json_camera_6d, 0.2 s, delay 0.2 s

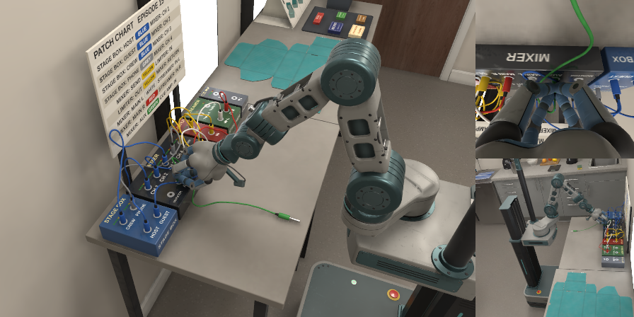R -147 42 1147, -67 33 67, -71 -2 -70, 5, tips 0 -9 158, 10 0 159, 0 15 157, -14 0 157. Base. Camera 1758, 2 -73 -68
{"arm": {"position": [-0.147, 0.042, 1.147], "rotation": [0.218, 0.945, -0.246, -0.711, -0.019, -0.703], "gripper": 0.005, "thumb": [0.000, -0.009, 0.158], "index": [0.010, 0.000, 0.159], "middle": [0.000, 0.015, 0.157], "ring": [-0.014, 0.000, 0.157]}, "base": [0.000, 0.000, 0.000]}

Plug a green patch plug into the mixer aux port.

{"arm": {"position": [-0.148, 0.040, 1.145], "rotation": [0.215, 0.946, -0.243, -0.709, -0.020, -0.705], "gripper": 0.000, "thumb": [0.000, -0.006, 0.155], "index": [0.003, 0.000, 0.153], "middle": [0.000, 0.008, 0.153], "ring": [-0.008, 0.000, 0.153]}, "base": [0.000, 0.000, 0.000]}
